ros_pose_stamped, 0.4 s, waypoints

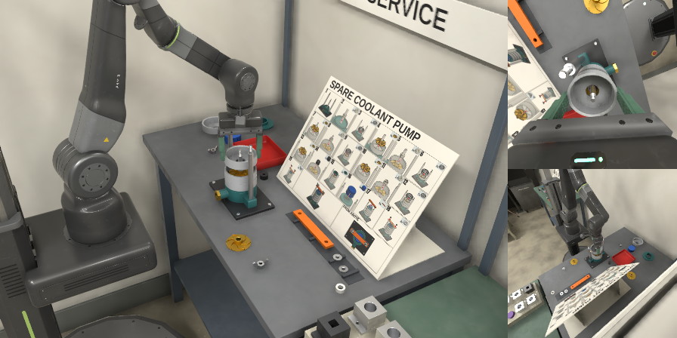R 464 3 144, 0 0 -100, -94 35 0, 87. Base. Camera -43 -1059 873, 38 74 -55, 89 -46 0
pose: {position: {x: 0.4638, y: 0.0029, z: 0.1443}, orientation: {x: 0.572, y: -0.820, z: 0.001, w: 0.001}}
gripper: {position: 0.0865}
base: {forward: 0.0000, left: 0.0000, turn_left: 0.000}

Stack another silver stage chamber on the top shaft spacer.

pose: {position: {x: 0.4641, y: 0.0036, z: 0.1341}, orientation: {x: 0.572, y: -0.820, z: 0.001, w: 0.001}}
gripper: {position: 0.0766}
